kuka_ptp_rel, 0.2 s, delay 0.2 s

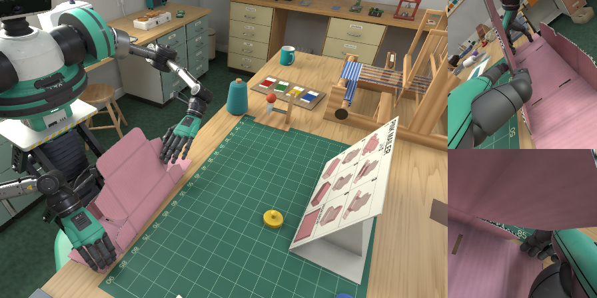R joints 31 56 -50 120 23 -74 65, 453 -209 896, 0 0 -100, 99 -15 0, 72, tips 10 7 124, 21 94 126, 5 93 124, -12 95 121, -28 96 106. L joints 31 60 -38 104 108 -61 -64, 423 171 946, 4 -25 -97, -14 96 -26, 45, tips 53 -88 75, 26 -144 96, 4 -153 102, -17 -145 97, -40 -122 87. Torso joints 329. Base. Camera 949 -414 1615, -39 66 -64, 85 53 3

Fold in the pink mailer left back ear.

R: GRIP(77.5)
L: PTP_REL {A1 -2.23, A2 1.97, A3 -0.59, A4 3.07, A5 -2.07, A6 2.53, A7 1.79}
L: GRIP(45.6)
